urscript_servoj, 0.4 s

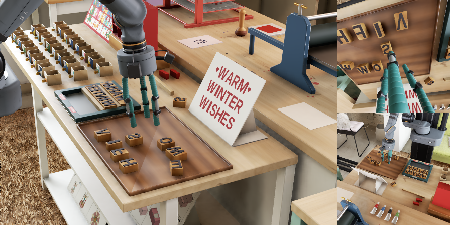R joints 94 -93 35 101 -21 44 145, 459 -193 64, 10 -10 -99, -48 86 -14, 58. Torso joints 730. Base. Camera -115 -1456 766, 41 80 -44, 89 -45 1
servoj([1.6456, -1.6264, 0.6186, 1.7614, -0.3614, 0.7761, 2.5277])
rq_move(140)
set_torso([0.730])
set_base([0.000, 0.000, 0.0000])

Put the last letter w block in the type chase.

servoj([1.6171, -1.3990, 0.7411, 1.5252, -0.4910, 0.9341, 2.6721])
set_torso([0.731])
